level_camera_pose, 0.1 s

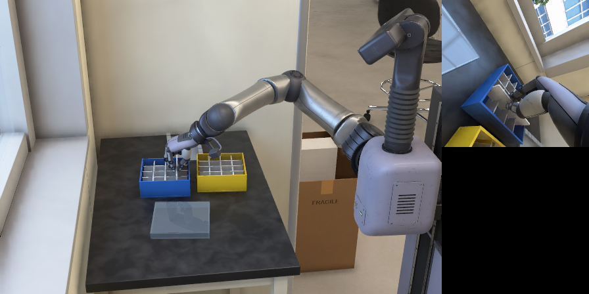R -123 783 1462, -13 97 21, -99 -14 3, 0, tips 12 33 104, 19 42 105, 6 43 105, -8 36 46. Base. Camera 845, 0 44 90, 100 0 0
R469696615487597521401486503000t500500500i500500500m500500500r500500500 B500500500

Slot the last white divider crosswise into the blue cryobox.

R469698615486597521401486502000t504526486i497485492m498488493
